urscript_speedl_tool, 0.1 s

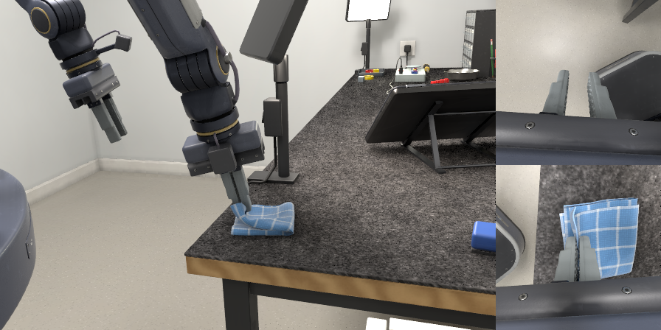R -22 267 664, 22 97 12, 97 -21 -8, 2. L -254 184 837, 30 95 7, -12 11 -99, 21. Camera 297, -1 30 96, 100 5 0

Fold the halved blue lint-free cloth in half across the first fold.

speedl(in_tool([0.000, 0.000, 0.000, 0.00, 0.00, 0.00]), a=5) # right
rq_move(224) # right
speedl(in_tool([0.000, 0.000, 0.000, 0.00, 0.00, 0.00]), a=5) # left
rq_move(205) # left
